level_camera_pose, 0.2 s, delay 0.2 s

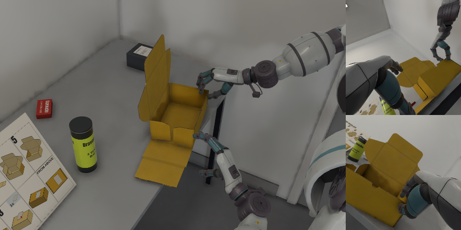R 175 906 1214, -51 85 16, -81 -53 23, 25, tips 22 37 152, 30 77 154, 6 88 154. L 137 920 876, -68 33 65, 13 93 -34, 119, tips 21 14 152, 30 -129 153, 6 -131 154. Base. Camera 1810, 3 65 76, 100 -4 0
R544727553449585516419447523025t500500500i500500500m500500500 L534730469432533565513593466119t500500500i500500500m500500500 B500500500

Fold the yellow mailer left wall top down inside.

R544729554451586514418449524023t500501500m500495501 L535750457419514557509599488119
